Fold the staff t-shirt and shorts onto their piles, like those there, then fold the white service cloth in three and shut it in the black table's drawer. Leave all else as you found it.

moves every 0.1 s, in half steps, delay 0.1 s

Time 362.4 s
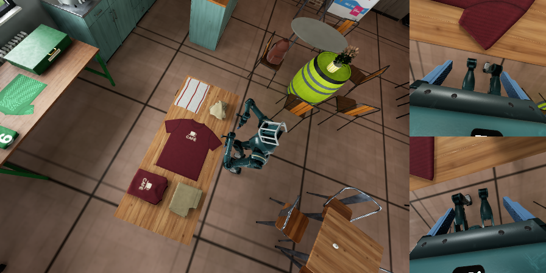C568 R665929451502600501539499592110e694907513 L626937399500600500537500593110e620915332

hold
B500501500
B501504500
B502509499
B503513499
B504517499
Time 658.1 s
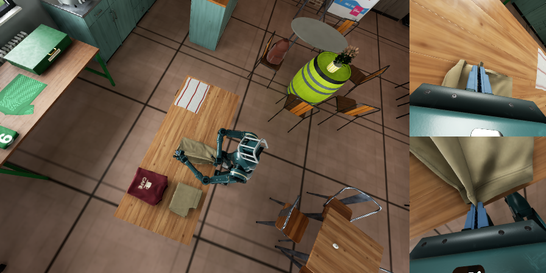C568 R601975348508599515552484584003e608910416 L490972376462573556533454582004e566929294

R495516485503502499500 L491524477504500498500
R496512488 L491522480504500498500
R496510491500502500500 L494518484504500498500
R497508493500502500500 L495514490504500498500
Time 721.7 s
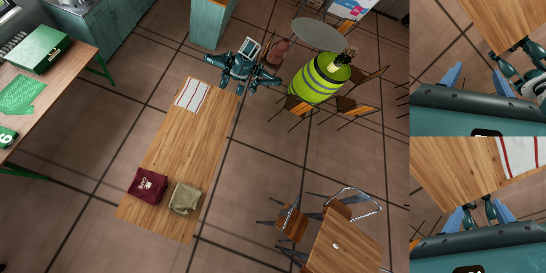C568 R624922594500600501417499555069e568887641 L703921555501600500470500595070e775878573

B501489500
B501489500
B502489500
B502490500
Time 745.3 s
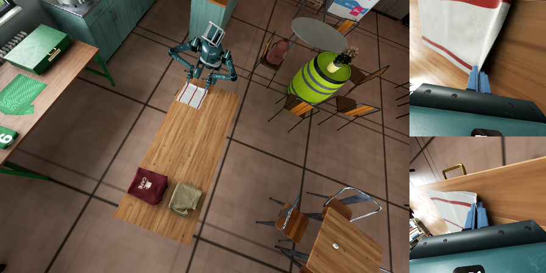C568 R515982616482584449531554578002e462914678 L576982594480583448528556578002e651906598

hold
hold
R500498500497500501514 L500498500500500500514
L501496498
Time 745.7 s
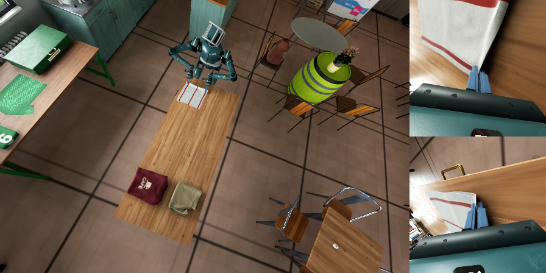C568 R515982616482584449531554578002e462914677 L576983594480583448528556578002e651906598

R499496502 L503496499499502497500
R499496502500500500508 L503496499499502497507
R500496500 L502496501
R497496501499500502500 L504496500
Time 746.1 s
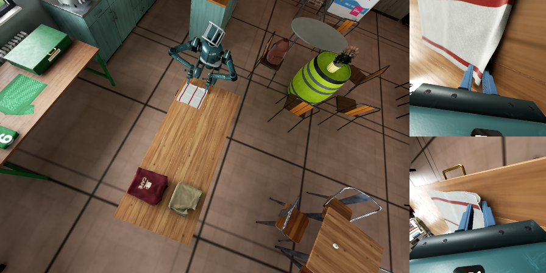C568 R515982617482583448531555577022e462913678 L577982594480583448529556577022e651905599

R484498506 L516496494
R470498514500500500504 L532498487501500498503
R452492519506500499500 L548494481506500499500e558482518
R440486519509500496509 L557486474509500496509
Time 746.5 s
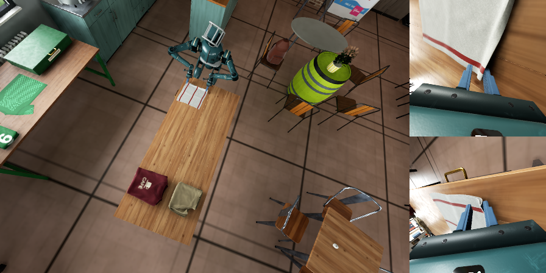C568 R511981618481583448531556577026e460913682 L580981593481583448530556578025e656905600

R455474504518500495500 L534472472516500494500
R479464482524500492510 L504464472524500489511
R488454459528500489500 L480456461528500489500
R489452446528500489510 L468452454528500489511
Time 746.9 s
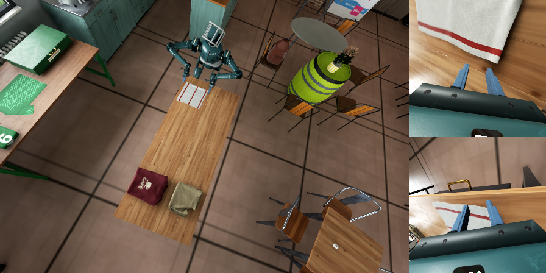C568 R502976619485590458532545583043e457907690 L587976587485589458532545584043e665898603

R493462441528500489500 L463462450528500489500
R495478440526500488506 L460478451527500491506
R496492438524500489500 L458494454525500490500
R499500438523500491506 L456500458523500491506
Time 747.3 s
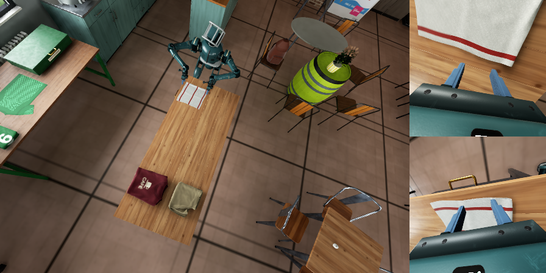C568 R500968606493597478535523591059e461902679 L580968576492597478534524591060e655893601

R505508437521500492500e548500431 L450506459521500492500
R510510435520500494503e556506427 L448510460519498493503e414520490
R509508444516500494500 L454510468516498494500
R507510459510500495500 L467508477512500496500
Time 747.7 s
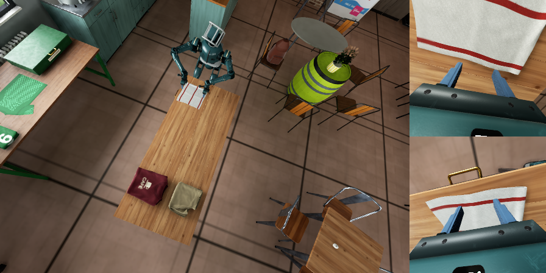C568 R501969592499600495536505593068e472903664 L569969567499600494535506593069e638897598

R503506476506500499500 L483506487
hold
hold
R499500502
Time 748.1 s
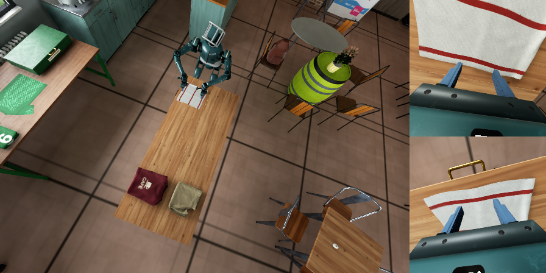C568 R503971587502600501536499593068e478905658 L564970564501600500535499593069e630900598

R500502500 L500502500
R498512499 L500514500
R498528499500502500504 L500528500
R499544497 L501546498
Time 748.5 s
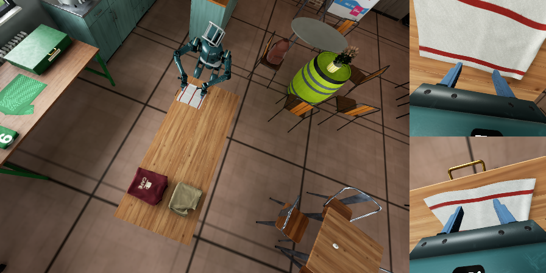C568 R502972587501600500536499593068e478905658 L564971564501600500535500594069e630901598

R499554497 L501556498
R499550497500500500497 L499552497
R498536499 L499536497e493516500
R500518500 L500518500e497504501
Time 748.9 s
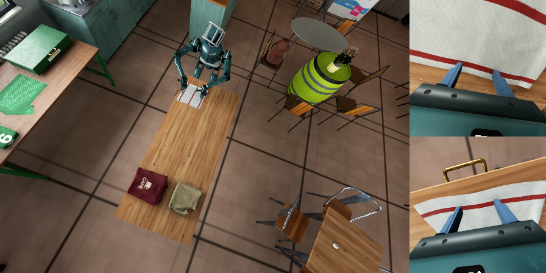C568 R502982586501600500537499593072e479911657 L564982564501600500535500594069e629907597

Le500500500
L500500500
hold
hold
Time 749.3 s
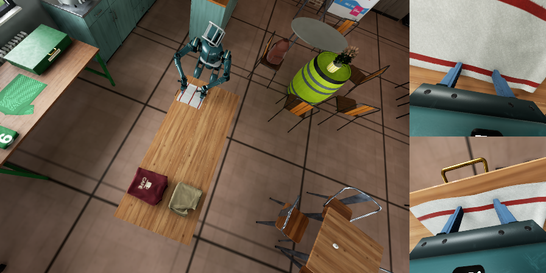C568 R502984586501600500537499593069e479912657 L565984564501600500535500594069e628907597

hold
R500502500 L500502500
R500504500 L500504500
R500508500 L500508500
R500508500 L500508500
R500508500 L500508500
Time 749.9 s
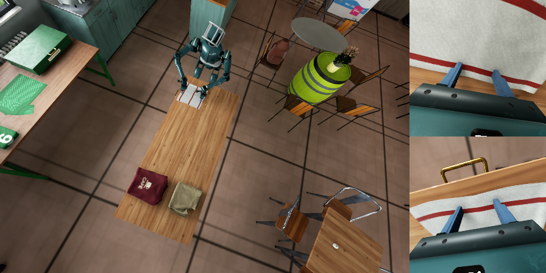C568 R502985586501600500537499593069e479912657 L564985564501600500535500594069e628908597

R500508500 L500510500
R500510500500500500494 L500510500499500502494
hold
L500508500
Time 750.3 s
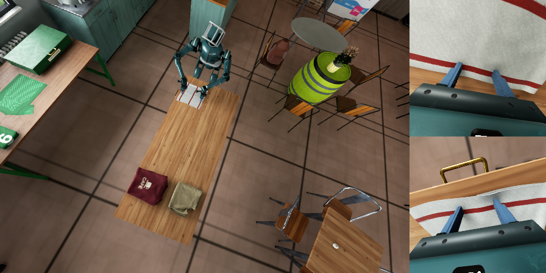C568 R502986586501600500537499593067e479913656 L564985564500600500535500594068e628908597

hold
R499508497497500501493 L499508497500498500493
hold
R497508498 L499510497497500501500
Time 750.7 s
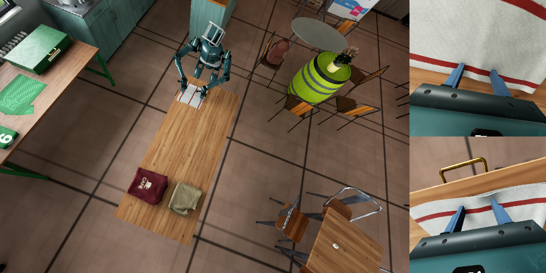C568 R502986587501600501537499593056e479913656 L565985564500600500535500594056e628908597

hold
R497508498500500500492 L501508498500500500492
L501508498500500500500
L499508497
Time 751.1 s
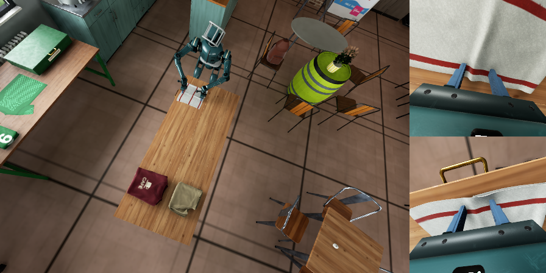C568 R502986586502600501537499593049e479913656 L565985564501600500535500594048e628908597

hold
R498510499497500501493 L499510497499500502493
hold
hold
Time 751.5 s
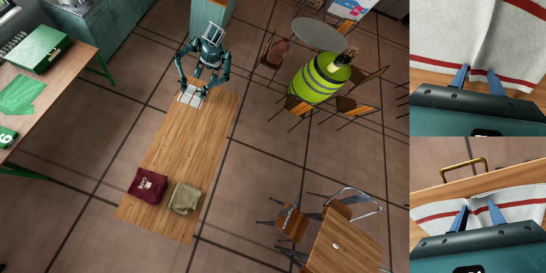C568 R502986586502600500537499593042e479913657 L564985564500600500535500594042e628908597

R499508497
R498508499500500500493 L501508498498500499493
R498510499
L501510498
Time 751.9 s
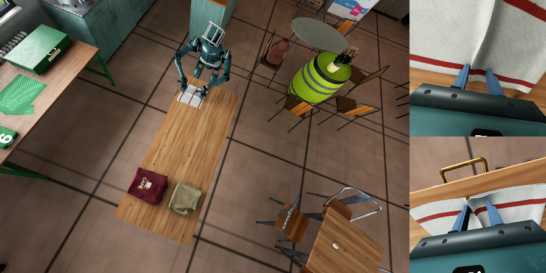C568 R502986586502600500537499593038e479913657 L564985564500600500535500594038e628908597

R498508499499500502497
R498508499499498502492 L501510498499500502493
hold
R499510497 L499508497500500500500
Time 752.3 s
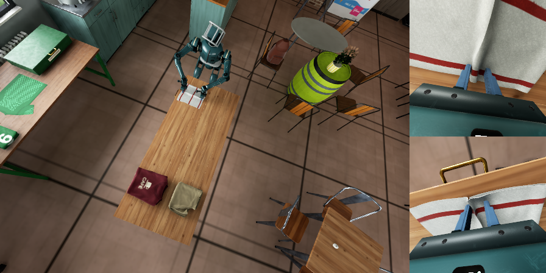C568 R502986587501600500537499593028e479913656 L564985564500600500535500594029e628908597

hold
R498510499500500500493 L499510497500500500492
hold
R498508499
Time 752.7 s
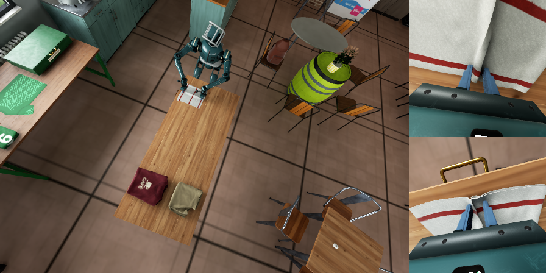C568 R502986586501600500536499593022e479913656 L564985564500600500535500594021e628909597

hold
R498510499500500500492 L501510498500500500493
hold
L501510498500500500497
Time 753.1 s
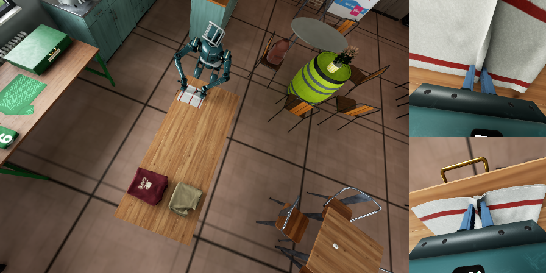C568 R502986586501600500536500593015e479913656 L564985564500600500535500594015e628909597

hold
R499510502500500500494 L501508498500500500496
hold
R499510502500500500497 L503510499
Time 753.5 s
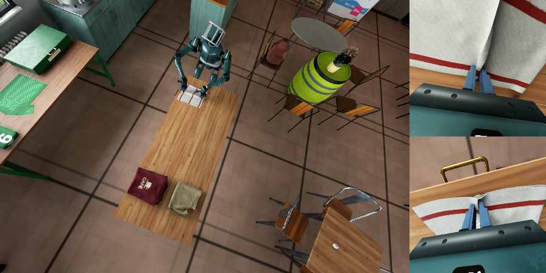C568 R502986586501600499536500593009e479913656 L564985564500600500535500594010e628909597

hold
L503510499498500499495
hold
L501510498500500500500
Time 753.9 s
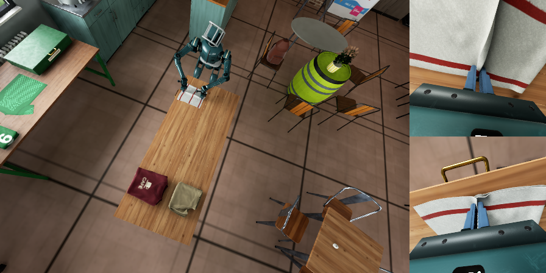C568 R502986586501600499536501593004e479913657 L564985564501600499535501594009e628908597

hold
hold
hold
L501508498
hold
L501510498
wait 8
L501508498
hold
L501510498
hold
hold
hold
R498512503
hold
hold
R498510503
hold
hold
hold
L503508499
hold
L501510498
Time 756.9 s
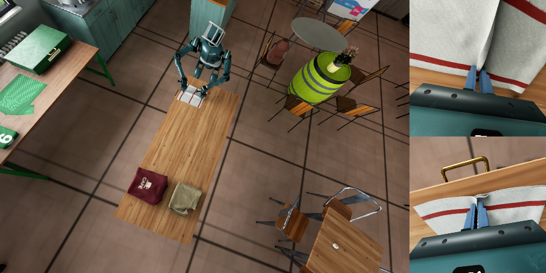C568 R502986586501600499536501593004e479913657 L564985564500600500535500594009e628908597

hold
hold
hold
R499512502
hold
R498510503
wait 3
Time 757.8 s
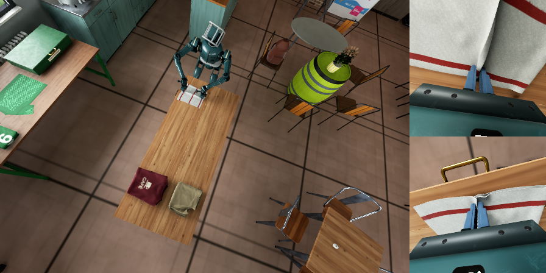C568 R502986586501600499536501593004e479913657 L564985564500600499535500594009e628909597

hold
hold
hold
hold
R499512502
hold
R498510503
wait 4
L501508498
hold
hold
R500512504506500499500
R500510504 L503508499500502500500
R500502504 L503500499
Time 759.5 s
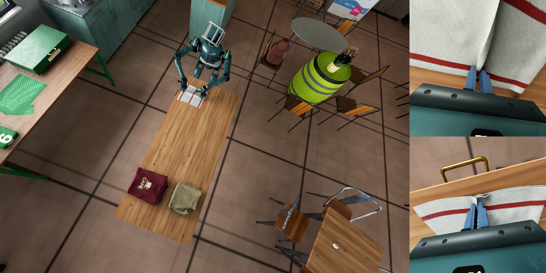C568 R502986586502600500536499593004e479913656 L564985564500600500535500594009e628909597

R500492504503500499500 L503490499
R501478506503500499495 L503476502
R501464506 L502464504
R501460506 L502460504
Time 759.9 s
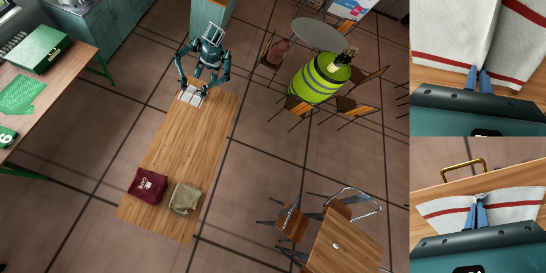C568 R502984587502600502536497593002e479912657 L565983564500600499535500593008e629907597

R501460506 L502460504
R501460506 L504460505
R504464505 L503462507
R502470504 L502470504
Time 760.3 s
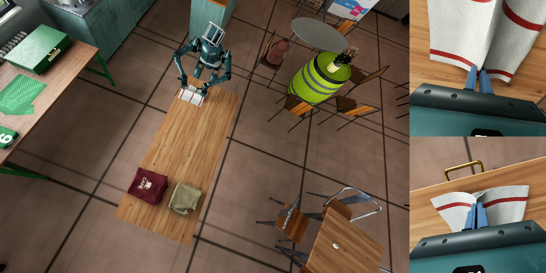C568 R503975588502600502536498593002e478907658 L565974565500600499535500594008e632903598

R501478503 L502480504e503484502
L501490503
hold
R500500500 L500500500
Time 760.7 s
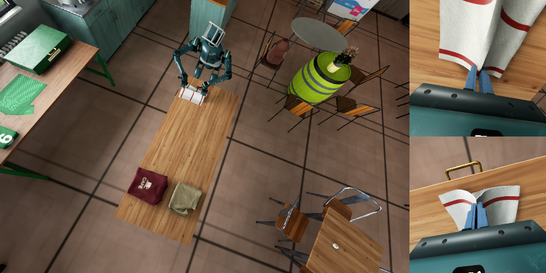C568 R503970589502600502536497593002e477905659 L565969566500600499535500594008e633900598

hold
R500502500
R500508500 L501508498
R498516499 L499516497
R499524497 L499526497503500499500
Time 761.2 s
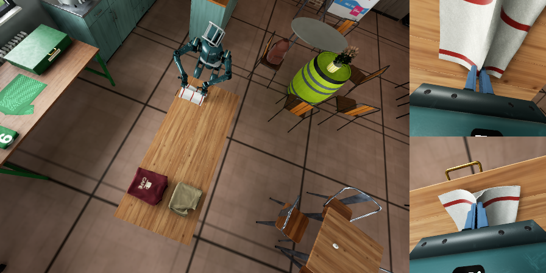C568 R503971589502600502536497593002e477905659 L566970566500600500535500594008e632900598

R499530497 L499532497
R499532497 L498534499
R500534500 L498534499
R500534500 L499534497501498498500
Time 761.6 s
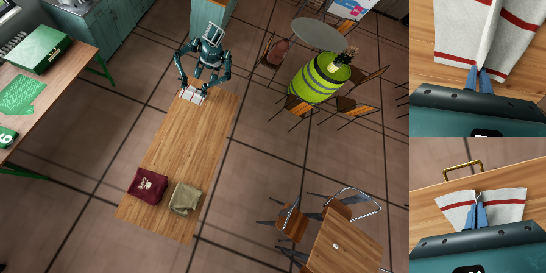C568 R503977588502600502536497593002e478908658 L565977566501600501535499594008e631904597

R499534497 L499534497
R498526496 L499528497
R498520499 L501520498
L500512500
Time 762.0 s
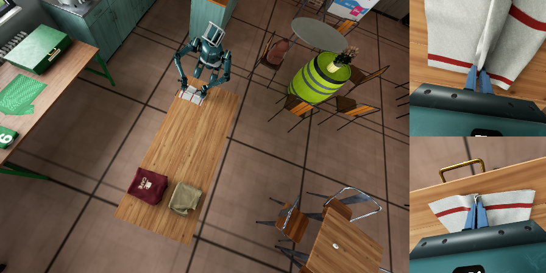C568 R503983588502600502536497593002e479912657 L565983565501600502535498594008e629908597

R500504500 Le497496501
hold
hold
hold
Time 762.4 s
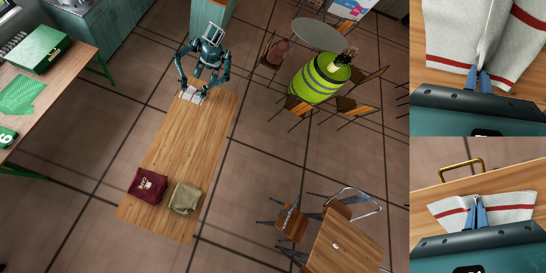C568 R503984588502600502536497593002e479913657 L565984565501600501535498594008e629908597

hold
R500502500
L500502500
R500502500500500500515 L500502500502500501504
R500502500500500500509
L501500498500500500500
hold
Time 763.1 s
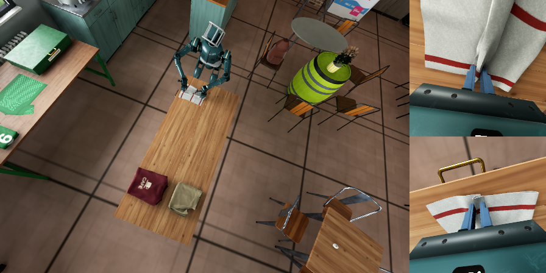C568 R503985588502600502536497593011e479913657 L565984565501600502535498594012e629908597

L500500500
L500502500
L500504500
R500502500
hold
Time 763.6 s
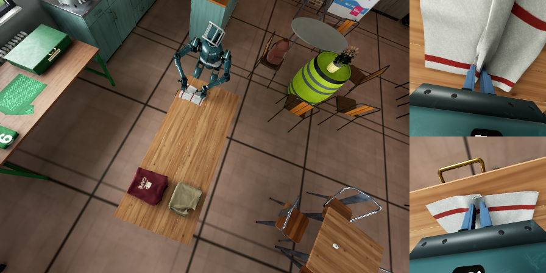C568 R503985588502600502536497593011e479913657 L565984565501600502535498594012e629908597

L500504500
R500502500
L500502500
R498504499
hold
R500502500
hold
hold
hold
hold
R500504500
L500504500
hold
R500502500 L500502500
hold
hold
hold
hold
hold
hold
R500504500
hold
hold
R500502500
hold
L500504500
hold
L500502500
hold
R500504500
hold
hold
R500502500
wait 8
R500504500500500500512 L500504500500500500511
hold
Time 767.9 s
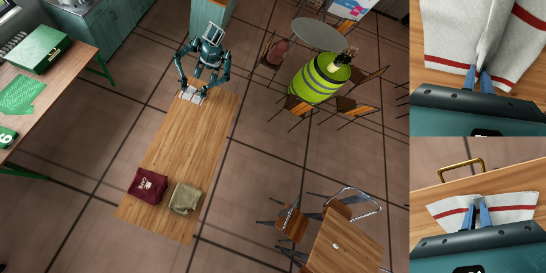C568 R503985588502600502536497593011e479913657 L565985565501600502535498594012e629908597

R500502500 L500502500
hold
R500504500500500500512 L499498497500500500512
hold
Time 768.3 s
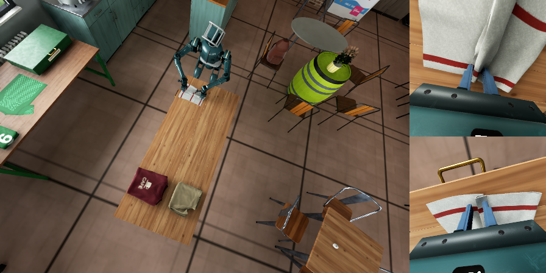C568 R503985588502600502536497593023e479913657 L565985565501600502535498594023e629908597

R499502502 L500502500
R499502502
R500502500500500500512 L500502500500500500512
hold
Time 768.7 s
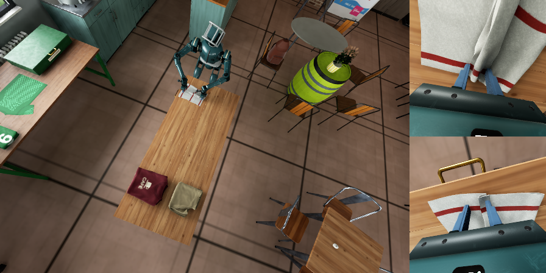C568 R503985588502600502536498593035e479913657 L565985565501600502535498594035e629908597

R500504500
L500502500
R500502500500500500512 L500504500500500500512
hold
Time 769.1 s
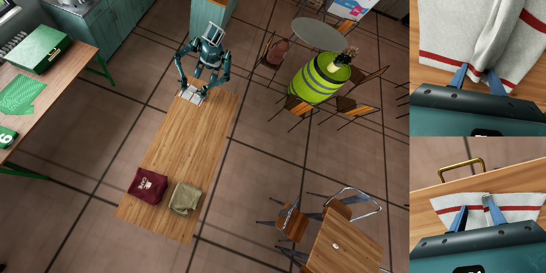C568 R503985588502600502536497593051e479913657 L565985565501600502535498594051e629909597

hold
L500504500
R500502500500500500512 L500504500500500500511
hold
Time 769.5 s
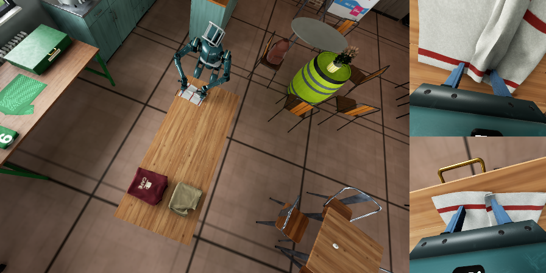C568 R503985588502600502536497593063e479913657 L565985565501600502535498594063e629909597

hold
R500504500 L500502500
R500502500500500500512 L500502500500500500513
R500502500
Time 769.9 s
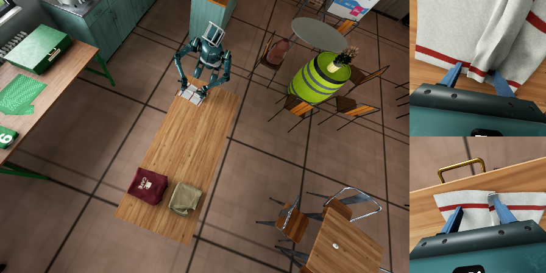C568 R503985588502600502536497593075e479913657 L565985565501600502535498594074e629909597

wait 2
L500504500
hold
L500502500
hold
R500504500500500500512 L500502500500500500511
hold
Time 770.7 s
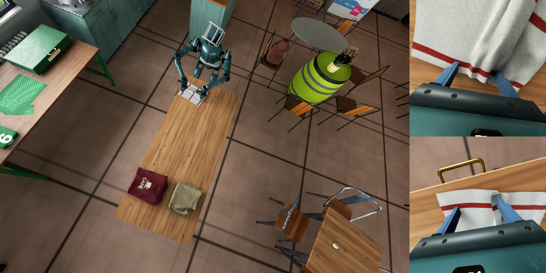C568 R503985588502600502536497593083e479913657 L565985565501600502535498594083e629909597

R500502500
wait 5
L500504500
L500504500503500499500
L500502500506500499500
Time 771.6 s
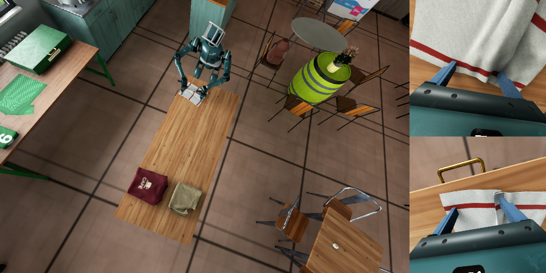C568 R503985588502600503536497593094e479913657 L565985565501600502535498594093e629909597

L501502503507500497500
L501504503507500497500
L501504503508500498500
L502506504508500498500
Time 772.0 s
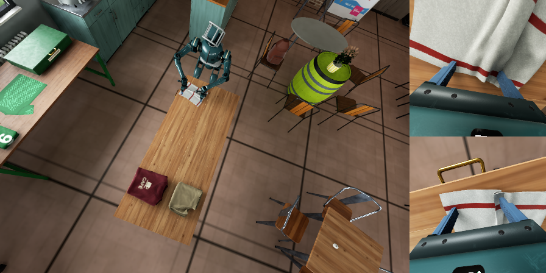C568 R503985588502600503536497593094e479913657 L565985565502600505535494594094e627909597

L504506509
L506508516
L508506517
L508506517
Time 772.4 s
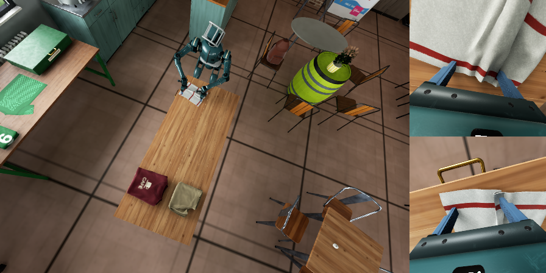C568 R503985588502600503537497593094e479913657 L566984567502600507535493593094e628910597

L508506517
L509504515
L509504515
L506504516
